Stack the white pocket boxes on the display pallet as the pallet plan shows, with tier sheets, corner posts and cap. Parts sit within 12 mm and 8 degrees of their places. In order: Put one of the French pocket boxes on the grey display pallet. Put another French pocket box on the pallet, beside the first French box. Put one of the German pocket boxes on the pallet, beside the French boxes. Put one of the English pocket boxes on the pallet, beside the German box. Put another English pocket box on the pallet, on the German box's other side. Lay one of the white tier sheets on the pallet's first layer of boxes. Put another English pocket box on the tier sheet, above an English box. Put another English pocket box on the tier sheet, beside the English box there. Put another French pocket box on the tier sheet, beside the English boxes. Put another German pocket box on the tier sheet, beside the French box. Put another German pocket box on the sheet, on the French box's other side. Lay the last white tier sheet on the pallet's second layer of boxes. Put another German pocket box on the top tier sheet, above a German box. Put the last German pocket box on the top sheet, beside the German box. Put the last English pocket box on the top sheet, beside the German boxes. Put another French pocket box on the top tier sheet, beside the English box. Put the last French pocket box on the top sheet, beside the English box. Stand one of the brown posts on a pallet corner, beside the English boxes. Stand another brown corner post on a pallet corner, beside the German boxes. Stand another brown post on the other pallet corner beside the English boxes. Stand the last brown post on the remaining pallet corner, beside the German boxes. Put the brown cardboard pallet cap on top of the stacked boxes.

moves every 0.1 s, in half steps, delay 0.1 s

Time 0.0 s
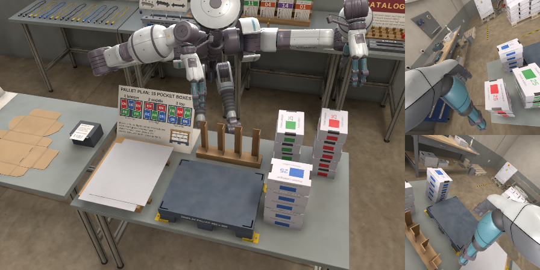C542 R483719557500600500509500400119t521486652i530630654m506630655e377706611 L639705567501600500490500600119t521514652i530370654m506370654e671724672

hold
R500496500e502508494 L500496500
R500486502e509514487 L500486502e497504486
R500472502e513514481 L500472502e494502478
R500460502e517506479 L498462502e490494473
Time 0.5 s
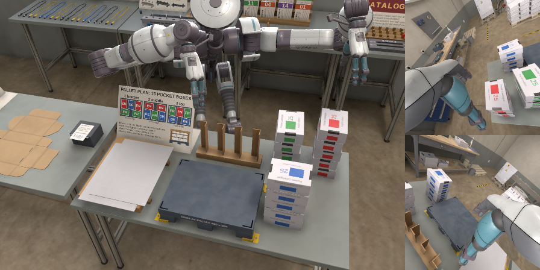C542 R483716558500600500509500400119t521486652i530630654m506630655e378708610 L639703567501600500490500600119t521514652i530370654m506370654e670724671

R500450500e519494481 L500450502e490478475
R500444502e521486483 L500442502500500500500e486472473
R500448500e517480489 L500446500e487468481
R502456500e513478493 L500454500e491468485
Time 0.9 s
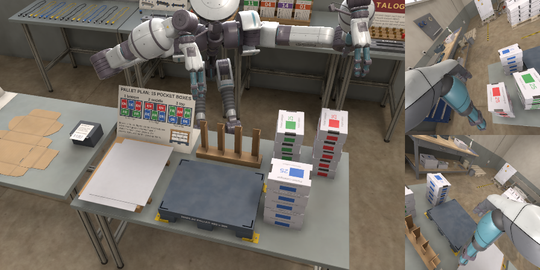C542 R483705558500600500509500400119t521486652i530630654m506630655e381707606 L639692567500600499490501600119t521514652i530370654m506370654e668721666

R502466500e510480495 L500464498e493474489
R500466500e510482495 L500466500e493476489
R500466500498500500500e508482497 L500468500e492474493
R500458500e508476497 L500458500e493468491
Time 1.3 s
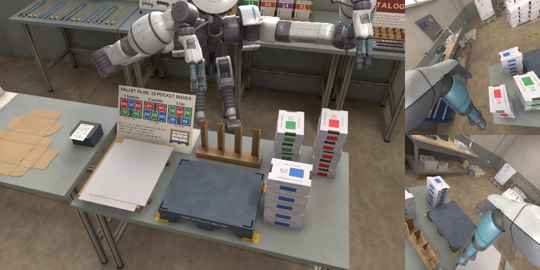C542 R483698558500600500509500400119t521486652i530630654m506630655e384703605 L639684567500600499490501600119t521514652i530370654m506370654e666715663

R500454500e510472497 L500456500e491466491
R500452500e514470495 L500452500e491462489
R502452500e514470495 L500454500e489462489
R500452500e514470495 L498450498e489462487
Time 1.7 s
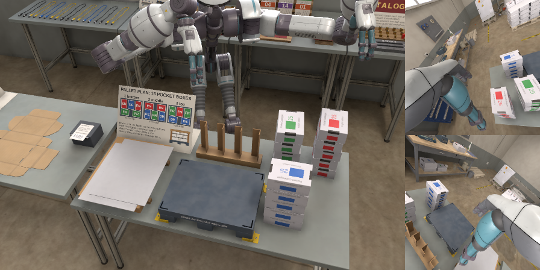C542 R483690558500600499509499400119t521486652i530630654m506630655e386697604 L639676567500600499490501600119t521514652i530370654m506370654e665708661

R500452498e514472495 L500452500e489464487
R500454500e516474495 L500454500e489464487
R500460500e516476495 L500460498e489468489
R500470498e512482499 L500470496e492472493
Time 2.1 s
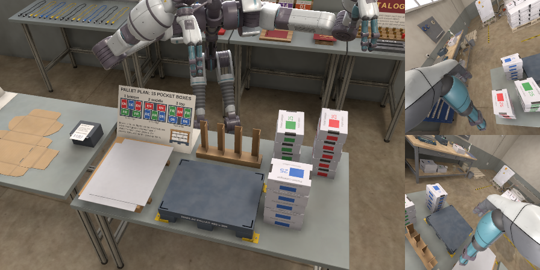C542 R483678558500600499509499400119t521486652i530630654m506630655e389692603 L639665567500600499490501600119t521514652i530370654m506370654e663701659

R500484496502500500500e514498495 L500484496e493486491
R500498496e517512491 L500498498502500500500e491502487
L500502498
hold
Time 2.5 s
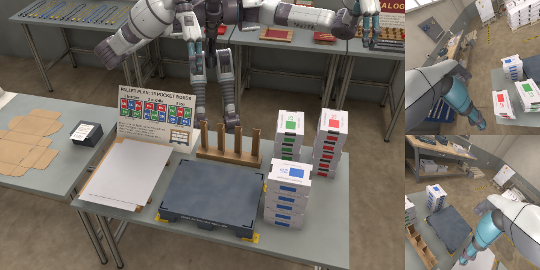C542 R483676557500600500509500400119t521486652i530630654m506630655e392691602 L639663567500600500490500600119t521514652i530370654m506370654e661698657

R500498502
hold
hold
B501502498
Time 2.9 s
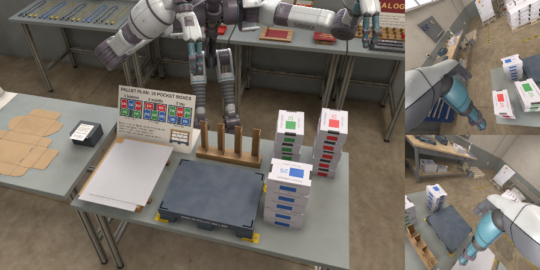C542 R483676558500600500509500400119t521486652i530630654m506630655e392691602 L639662567500600500490500600119t521514652i530370654m506370654e660698656

B502506496
B503510493
B505515491
B507519488
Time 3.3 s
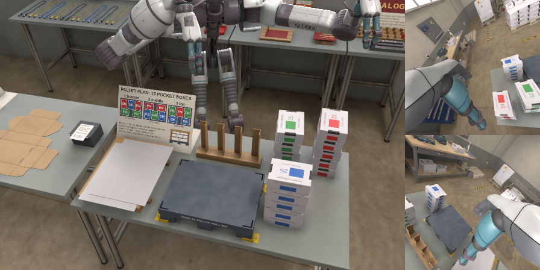C542 R483676557500600500508500400119t521486652i530630654m506630655e393691603 L639662564501600500492500600119t521514652i530370654m506370654e662698654

B508522485
B509525482
B510528480
B511531479
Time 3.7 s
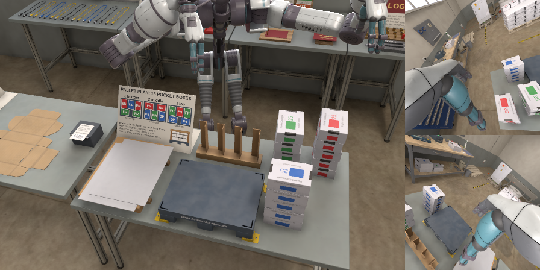C542 R485676556500600500504500400119t521486652i530630654m506630655e397691605 L642662556500600500496500600119t521514652i530370654m506370654e668698646

B512534477
B513536475
B514538474
B514539474
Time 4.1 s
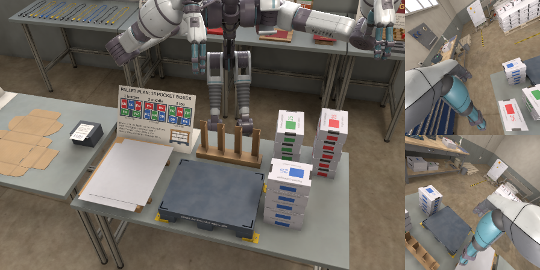C542 R488676554500600500497500400119t521486652i530630654m506630655e403691608 L644662543500600500503500600119t521514652i530370654m506370654e676698632

B515540473
B515541472
B515541472
B514540472
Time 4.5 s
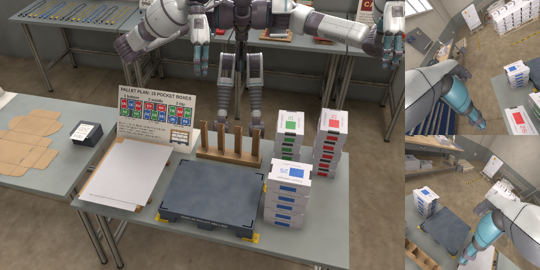C542 R491676550500600500489500401119t521486652i530630654m506630655e410691612 L646662528500600500510500599119t521514652i530370654m506370654e684698614

B514539473
B514538474
B513537475
B512534476
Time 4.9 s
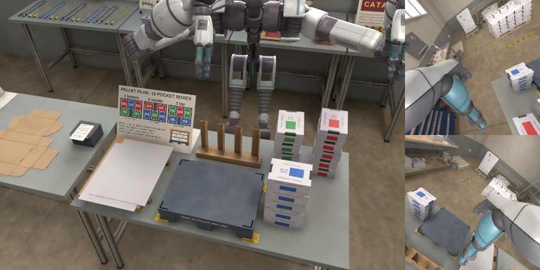C542 R494676548500600500482500402119t521486652i530630654m506630655e418691615 L647662513500600500518500598119t521514652i530370654m506370654e692698596

B512532478
B511529481
B509526483
L498500500 B508523484
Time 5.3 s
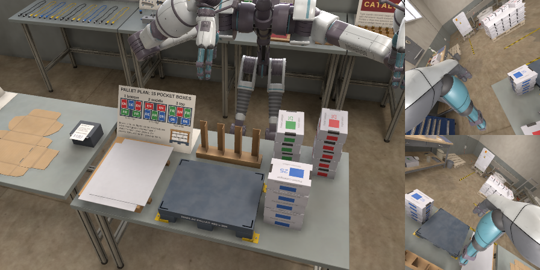C542 R497676545500600500476500403119t521486652i530630654m506630655e425691617 L647662501500600500524500597119t521514652i530370654m506370654e696698580

B507519486
B505515489
B503511493
B502507496
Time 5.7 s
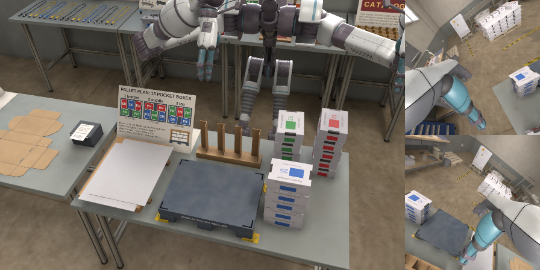C542 R498676543500600500472500404119t521486652i530630654m506630655e429691618 L646663494500600500528500596119t521514652i530370654m506370654e699698571

hold
hold
hold
hold
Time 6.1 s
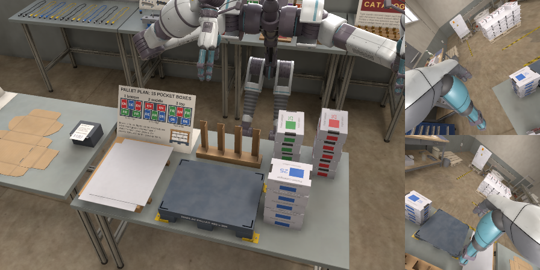C542 R498676543500600500472500404119t521486652i530630654m506630655e430691618 L647662493500600500528500596119t521514652i530370654m506370654e699698569

hold
hold
hold
Le513486511
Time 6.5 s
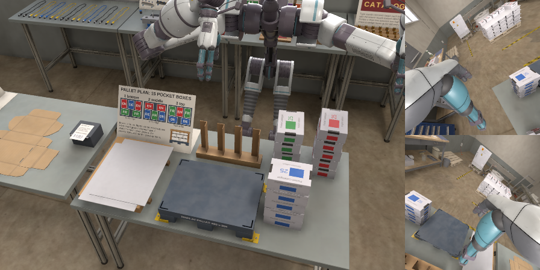C542 R498676543500600500472500404119t521486652i530630654m506630655e430691618 L646662493500600500528500596119t521514652i530370654m506370654e699698569

Le527472522
Le536464531
Le530466528
L502498500e528466528
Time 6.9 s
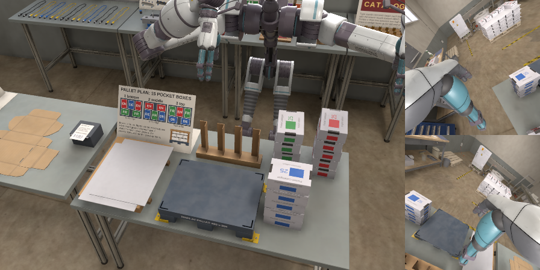C542 R498676543500600500472500404119t521486652i530630654m506630655e430692618 L646663493501600500528499596119t521514652i530370654m506370654e704693572

Le530462530
L500504500e528470528
Re500502498 Le522468526
Re500496502 Le520466527
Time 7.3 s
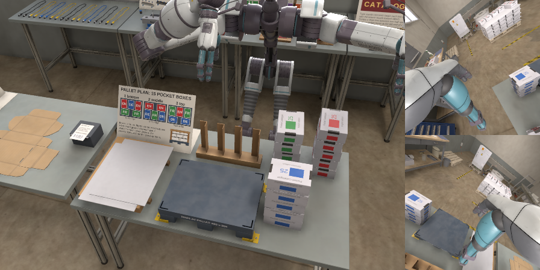C542 R498676543500600500472500404119t521486652i530630654m506630655e430692618 L646662493501600501528499596119t521514652i530370654m506370654e709687578

Le520470527
Le518472525
Le515476521
L500496500e514472523
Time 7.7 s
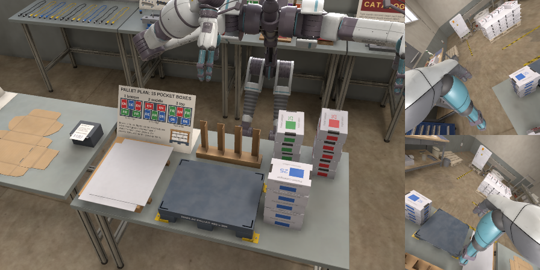C542 R498676543500600500472500404119t521486652i530630654m506630655e430692618 L646663494501600501528499596119t521514652i530370654m506370654e712680583

Le514470525
Le512468525
hold
hold
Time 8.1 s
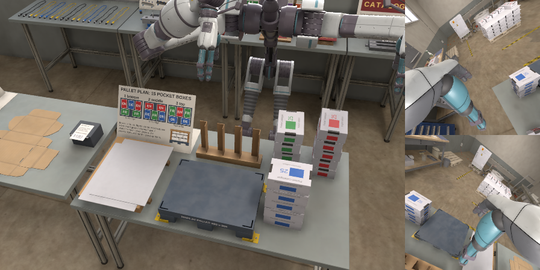C542 R498676543500600500472500404119t521486652i530630654m506630655e430692618 L646662493500600501528499596119t521514652i530370654m506370654e715673587

hold
hold
R485514507500490500500t500502501i500498501m500497500e476496532 L489516509498508500500
R467530516500478500500t500506501i500494501m500494500e451500567 L474534524498518500500
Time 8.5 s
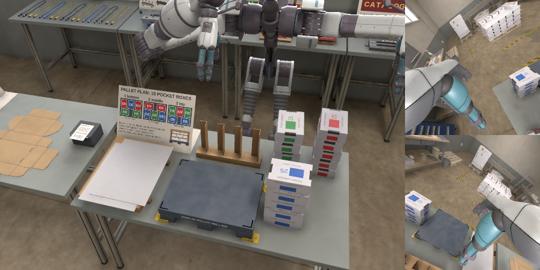C542 R498676543500600500472500404119t521487652i530629654m506630654e430692618 L646663493500600500528500596119t521514652i530370654m506370654e715673588

R442548528500464500500t500509501i500491501m500491500e431508603 L453558545500530500500
R429562535498452498500t500510501i500491500m500490500e427530621 L436572560500540500500
R419574539498446498500t500510500i500491500m500489500e431552630 L427586565500548500500
R417578538500444498500t500510500i500490500m500489500 L425590565502550500500
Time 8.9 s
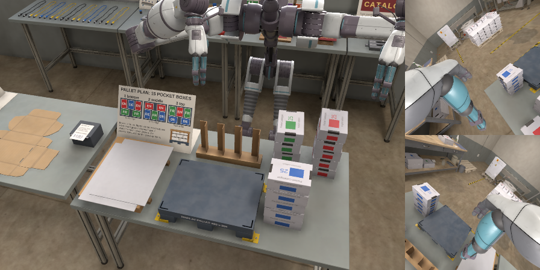C542 R486686549499600500499500400100t522498654i530618655m506619654e418694636 L636675503501600499550500587119t521514652i530370654m506370654e719678591

R415580538500442498500t500510500i500490500m500490500 L427594565502550500500
R417578536500442498500t500510500i500490500m500490500 L427594565502550502500e515528515
R417580538500442498500t500511500i500490500m500490500 L427594567502550502500e511524511
R417578540500442498500t500510500i500489500m500489500 L425594569502550502500e504520502
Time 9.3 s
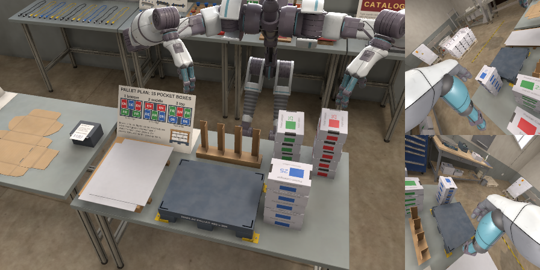C542 R470702556499600500539500408074t522511653i530605655m506605654e409705659 L621694516501600498577500564119t521514652i530370654m506370654e723684595

R415578540500444498500t500509500i500489500m500489500 L425594569502552502500
R417580538502444500500t500509500i500489500m500489500 L425594567502552500500
R417582538502442500500t500509500i500490500m500489500 L425594565502550500500
R419580537502442500500t500509500i500494500m500495500 L425596565502550500500
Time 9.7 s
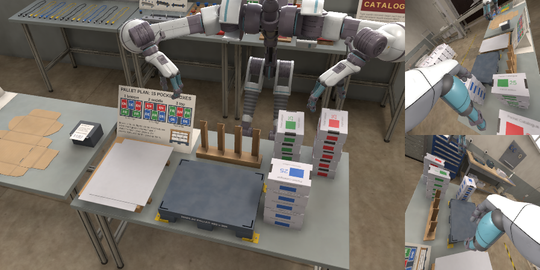C542 R453718565499600499572500431048t522523653i530590655m506591655e406711676 L606713530502600498594499533119t521514652i530370654m506370654e723689594

R421576537502444500500t500508500i500495500m500495500 L425596567502550502500e480520471
R427570535502448500500t500506499i500493499m500497500 L425594567502550502500e471520462
R444556528502460500500t500499500i500498500m500499500 L431594563502546500500e465520457
R463538517502474502500t500501500m500499500 L438594556502542500500
